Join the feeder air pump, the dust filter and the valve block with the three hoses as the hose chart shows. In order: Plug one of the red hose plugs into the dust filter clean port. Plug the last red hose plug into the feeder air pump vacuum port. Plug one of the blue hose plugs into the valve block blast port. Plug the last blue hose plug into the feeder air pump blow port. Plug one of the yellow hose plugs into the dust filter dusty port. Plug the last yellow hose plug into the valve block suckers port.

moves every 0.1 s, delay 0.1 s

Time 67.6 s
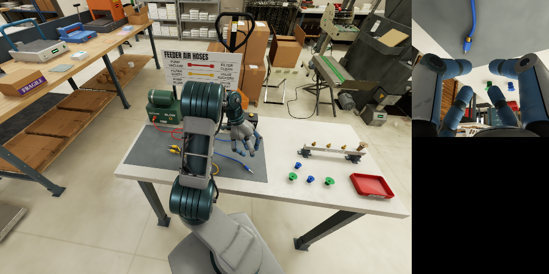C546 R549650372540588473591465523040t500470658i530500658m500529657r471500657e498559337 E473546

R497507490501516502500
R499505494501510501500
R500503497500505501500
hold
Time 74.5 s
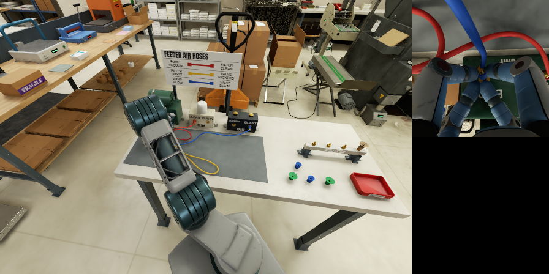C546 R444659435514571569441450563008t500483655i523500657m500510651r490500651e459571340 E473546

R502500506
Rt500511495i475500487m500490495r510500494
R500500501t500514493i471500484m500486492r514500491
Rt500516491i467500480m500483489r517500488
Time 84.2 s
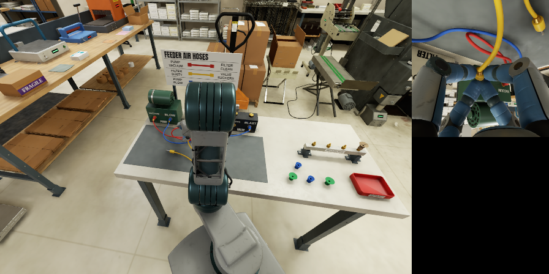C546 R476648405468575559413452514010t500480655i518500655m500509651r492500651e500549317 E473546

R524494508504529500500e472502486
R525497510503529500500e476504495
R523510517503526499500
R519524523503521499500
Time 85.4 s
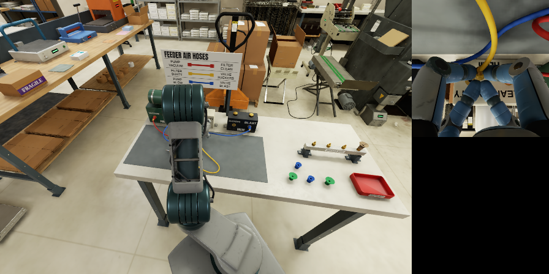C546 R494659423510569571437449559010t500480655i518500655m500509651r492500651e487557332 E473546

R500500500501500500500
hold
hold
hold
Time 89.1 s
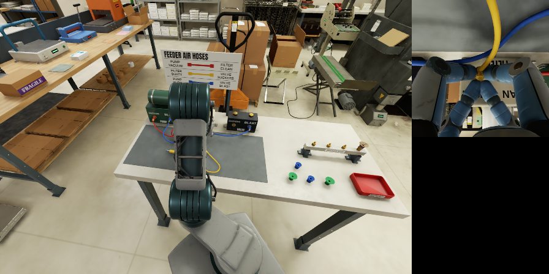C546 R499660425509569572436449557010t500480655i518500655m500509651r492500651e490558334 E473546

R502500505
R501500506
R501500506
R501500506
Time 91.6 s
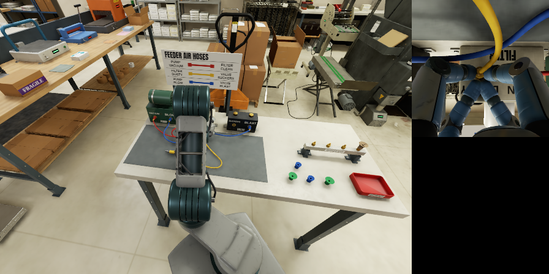C546 R501660433511550586434439544010t500480655i518500655m500509651r492500651e491564344 E473546

R503499514
hold
hold
R501499504
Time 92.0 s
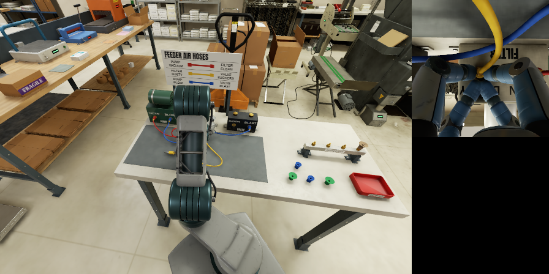C546 R501660435511550586434439544010t500480655i518500655m500509651r492500651e491564345 E473546

R500500499t500525486i465500475m500476482r524500481
R500500498t500518491i473500483m500484489r516500489
R500500498t500503498i493500496m500503501r496500501
R500499495t500493502i508500502m500518506r482500506
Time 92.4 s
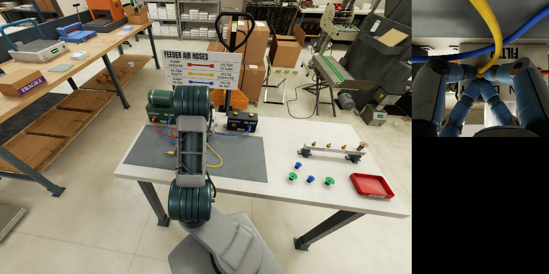C546 R501660433511548587434438543010t500480655i518500655m500509651r492500651e490564343 E473546

R500497491500500500500t500491502i511500502m500520506r480500506
R498490487497500500500t500491502i512500502r483500505
R497478487494499501500
R494466483489496501500t500499500i503500500m500503501
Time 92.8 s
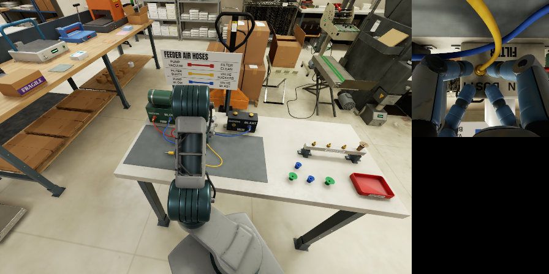C546 R500658430511549586434439543036t500471657i528500657m500526656r474500657e490562340 E473546

R490460477485491501500i499500500
R483469473486483501500
R477483475488476500500
R475493478491472499500
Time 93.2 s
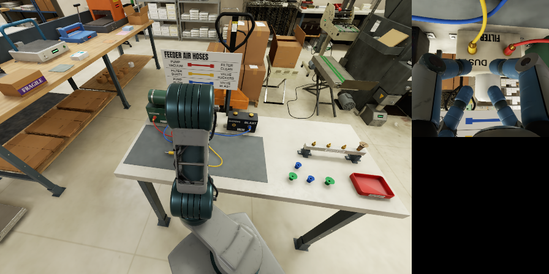C546 R495644421499564577429446544040t500470657i530500657m500529657r471500657e493551321 E473546

R474496478492471498500
R474496478492472498500
R474497479492472498500
R474498479493472497500e504500504
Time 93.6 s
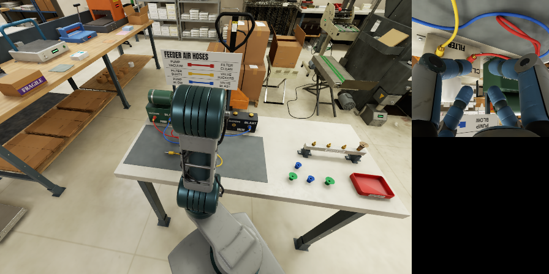C546 R484641411473574562414453519040t500470657i530500657m500529657r471500657e497549315 E473546

R474501479494472496500
R473507478494472495500
R474513479494472495500
R474517479495472494500
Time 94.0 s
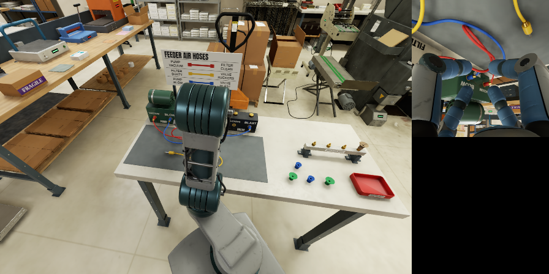C546 R472642401457581541410459487040t500470657i529500657m500529657r471500657e499549317 E473546

R473518479496473494500
R475517481497476494500
R480515484498479495500
R486511489499485497500
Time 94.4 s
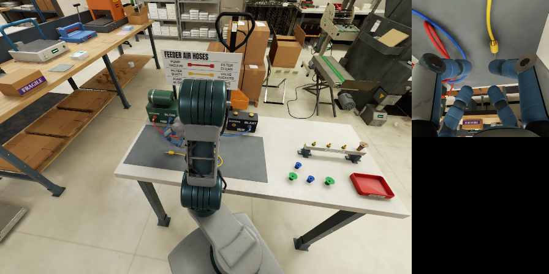C546 R461650391454587517418465454040t500470657i529500657m500529657r471500657e498551325 E473546

R491507492499491498500
R495503496499495499500
hold
hold
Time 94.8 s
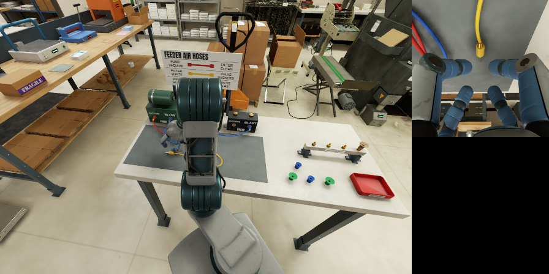C546 R456654387455589508426467442040t500470657i529500657m500529657r471500657e496552328 E473546

R501500500
R500501500
R499505501501501502500
R498510501502500505500
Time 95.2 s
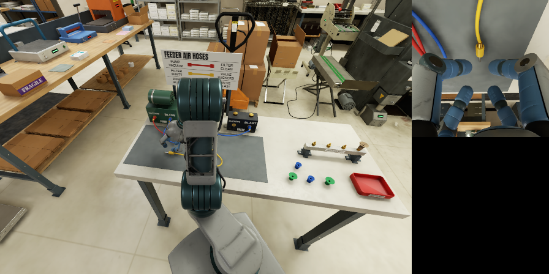C546 R456654387454589508426467442040t500470657i529500657m500529657r471500657e496552329 E473546

R497517501502500510500
R496524501502501513500
R496525501502501512500
R497522501502501509500
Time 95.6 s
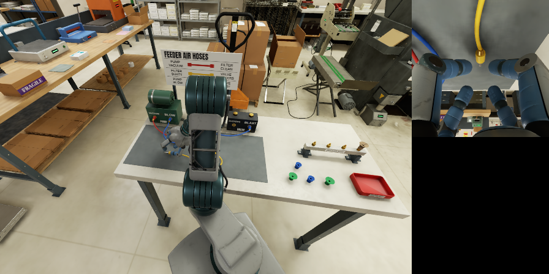C546 R454662388442581511431458441040t500470657i529500657m500529657r471500657e500555337 E473546

R498517500502501505500
R499512499501500503500t500505500i495500500m500495500r505500500
R500508499
R500506499i496500500
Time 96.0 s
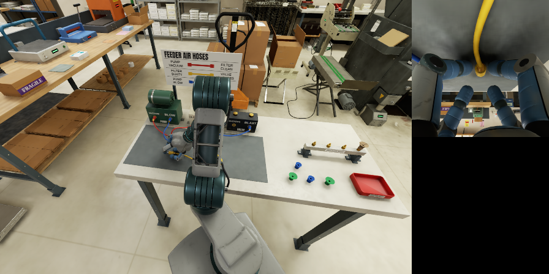C546 R453668388436576513434454441036t500473657i527500657m500528657r472500657e503559346 E473546

R499505499t500504498i493500497m500492497r508500497
Rt500514493i478500489m500477488r524500488
Rt500523487i465500478m500464477r536500477
Rt500524486i464500475m500466476r534500476
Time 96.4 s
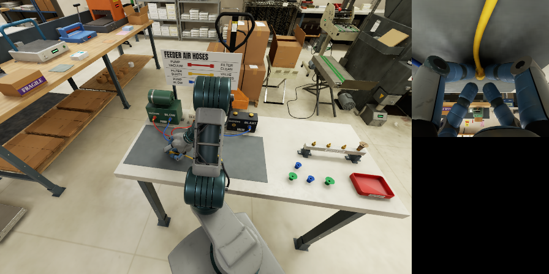C546 R453670388436576513434454441015t500479655i520500655m500513652r487500652e504560347 E473546

Rm500476483r523500483
Rt500518491i472500482m500483489r516500489
Rt500512495i479500489m500491495r509500495
Rt500508498i486500494m500497499r503500499
R500499500t500511495i482500490m500493496r507500496
R500490500t500514493i477500487m500488492r512500492
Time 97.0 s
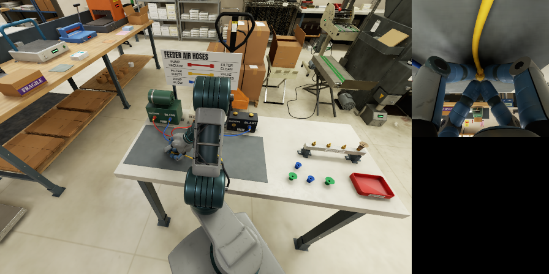C546 R453670388436576513434454441012t500480655i520500656m500510651r490500651e503560347 E473546

R502478501500502500500t500514493i477500487m500489493r511500493
R509461502500506500500t500509496i485500492m500496497r504500497
R517449503500512501500m500496498r504500498
R527451504500519502500t500510496i483500491m500494497r506500497
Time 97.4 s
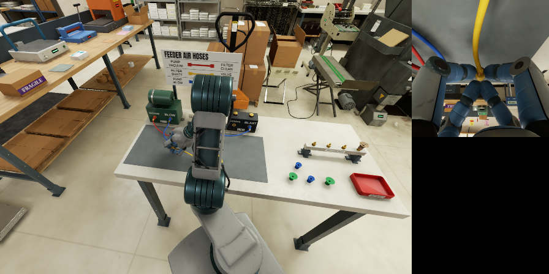C546 R456657388437576517430454445012t500480655i520500655m500510651r490500651e503555338 E473546

R536459506501525502500t500513494i478500488m500489494r510500494e492487446
R543470508501528502500t500516492i474500485m500485491r514500491e485493454
R546479508501529502500t500518490i471500482m500482488r518500488e483497465
R550490509501529502500t500521488i468500478m500479485r521500485e486499477
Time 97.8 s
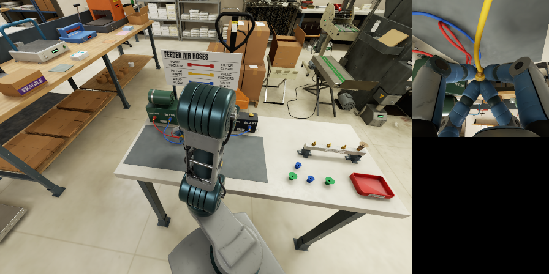C546 R472641392446574540416453474011t500480656i519500655m500509651r491500651e501549316 E473546

R553497510501529501500t500523486i465500475m500477482r523500482e490500486
R554500511501529501500e493500491
R554500511502529501500e495501493
R554503511502529500500e498501496
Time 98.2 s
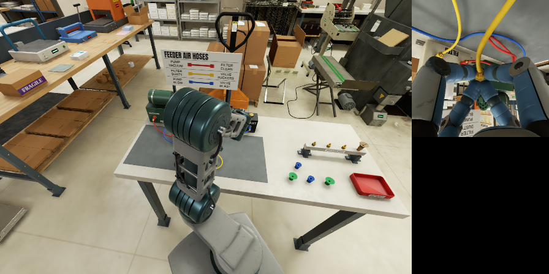C546 R495639397466572561414450510009t500480655i519500655m500509650r491500650e496549309 E473546

R555506512502530500500e500502500
R554509513502530500500e503502505
R551513514502528499500e507503512
R542525520501523499500e514507526
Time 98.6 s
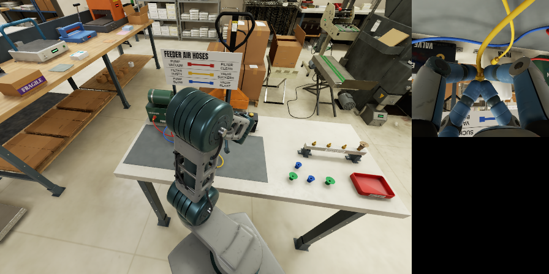C546 R519642403495569572426449544009t500480655i519500655m500509650r491500650e497549309 E473546

R532536525501517499500e519514537
R518536523501510499500
R507529518
R503518514
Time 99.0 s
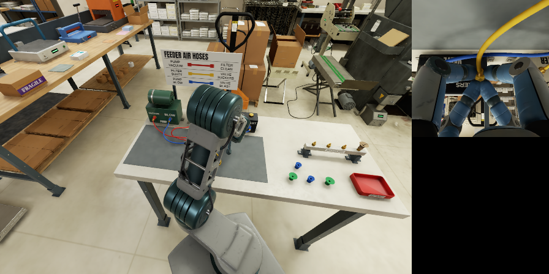C546 R532656412510568572437448558009t500480655i519500655m500509650r491500650e505555323 E473546

R501510512
R501504511t500524486i464500474m500476482r524500482
R501502509t500519490i470500481m500482488r518500488
R500501506t500514493i477500487m500489493r511500493
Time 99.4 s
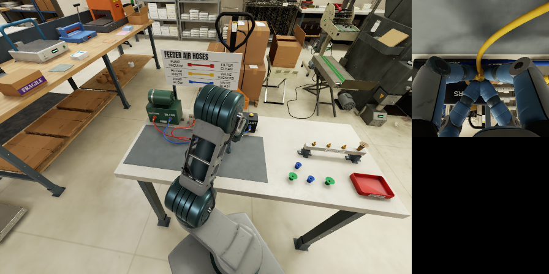C546 R532660417511568572437449558009t500480655i519500655m500509650r492500650e508558330 E473546

R500500502t500510496i484500492m500496498r504500498
hold
Rm500494497r506500497
hold
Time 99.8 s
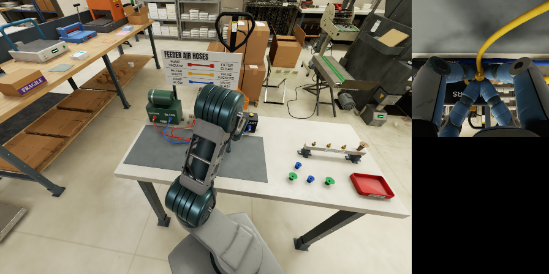C546 R532660418511568572437449558012t500479656i520500656m500510652r490500652e508559331 E473546

hold
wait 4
R507500502499499500500
R514500505498497501500
R515500506
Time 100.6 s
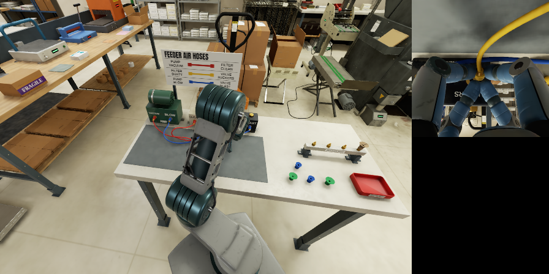C546 R535660419510569572436449558012t500479656i520500656m500510652r490500652e509559331 E473546

R511501505499499500500
R504500505
R502500505
R501500506
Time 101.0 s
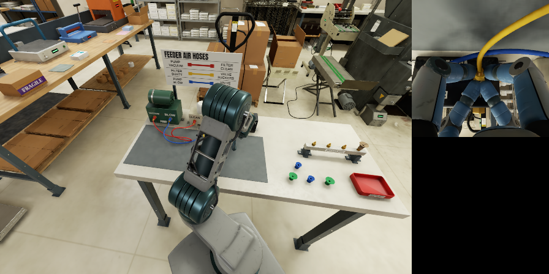C546 R538660421509570571436450558012t500479656i520500656m500510652r490500652e512560333 E473546

R500500506
R500500505
R501500505
hold
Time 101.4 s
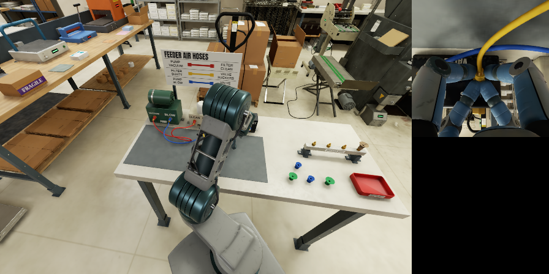C546 R538660423509570571436450558012t500479656i520500656m500510652r490500652e512560335 E473546

hold
hold
R501501503
R501501506501500500500
R501500505505500499500
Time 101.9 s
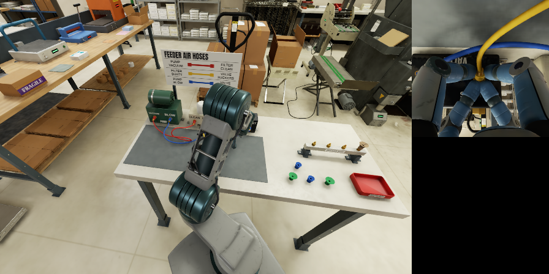C546 R538660424509570571436450558012t500479656i520500656m500510652r490500652e513561336 E473546

R501500504509500498500t500514494i478500489m500489494r511500494
R501501504510500499500t500517492i474500486m500485491r514500491
R501500504511500499500t500520490i471500482m500482488r518500488
R500500504511500498500t500522488i468500479m500479485r521500485
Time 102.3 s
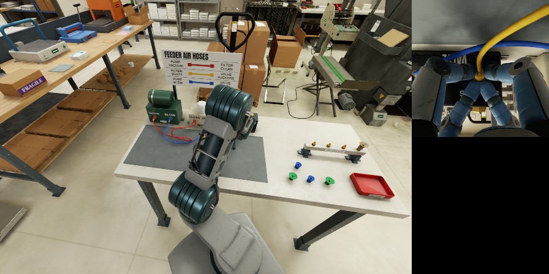C546 R539660426510563577435445553011t500480656i519500656m500510652r491500652e515562337 E473546

R501500505510500498500t500524486i464500475m500476482r524500482
R501499506509500498500t500526484i462500473m500474480r526500480
R502499507507500499500
R502499509505499499500
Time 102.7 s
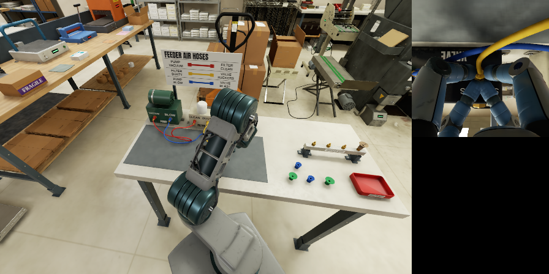C546 R539660426511552585434440545010t500480655i519500656m500509651r492500651e518566338 E473546

R502499510
R502498512
R502498513
R502499514
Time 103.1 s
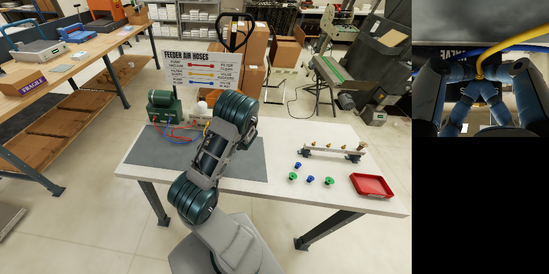C546 R539660427511550586434439544009t500480655i519500656m500509651r492500651e519567339 E473546

R502499512502500500500
R502499513
R502499513
hold
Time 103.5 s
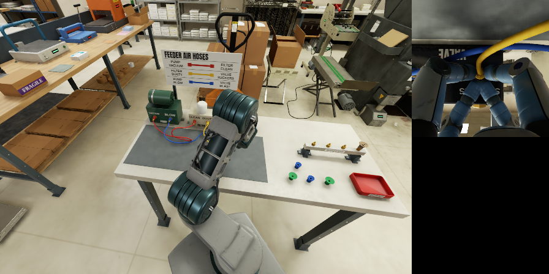C546 R539660429511550586434439544009t500480655i519500656m500509651r492500651e519567340 E473546

hold
R501499504
R500499499t500525486i463500474m500475481r525500481
R499499498t500518490i471500482m500483488r516500488
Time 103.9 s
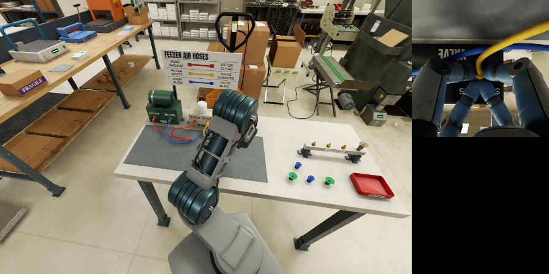C546 R539660428511550586434439544009t500480655i519500656m500509651r492500651e519567339 E473546

Rt500505498i490500495m500501500r499500500
R500500499t500496502i504500501m500515506r485500506
Rt500495502i506500502m500516506r484500506
R500501499t500495502i506500502m500513505r487500505
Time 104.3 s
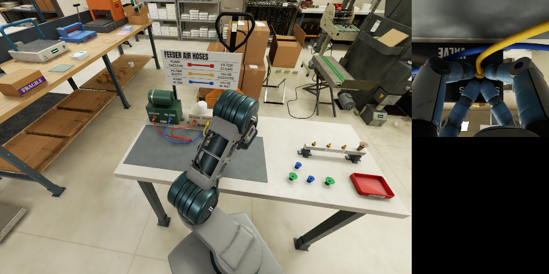C546 R539660428511549587434439543018t500478657i521500657m500515654r485500654e519567339 E473546

R500500499t500493501i509500501m500512503r487500503
R499499497t500493500i506500500m500511502r488500502
R499497493500500500500i503500500m500511502r487500503
R498491490497500500500m500509502r490500502
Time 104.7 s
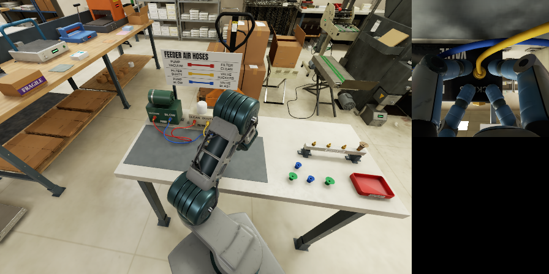C546 R539660426511549587433439543038t500470658i529500658m500527657r473500657e519567338 E473546

R498483487493500501500i499500500m500501500r498500501
R498471480487500502500t500501500m500498500r503500500
R499462474481500503500t500502500
R503459470478500503500t500503500m500497500
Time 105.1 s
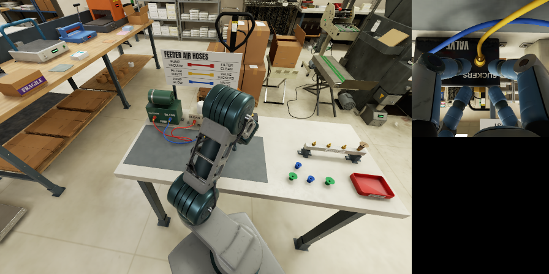C546 R538651419510560579434444551043t500469658i529500658m500531658r469500658e513559330 E473546

R507460469476500503500
R510461469475500503500
R511462470476501503500
R509465473478500503500
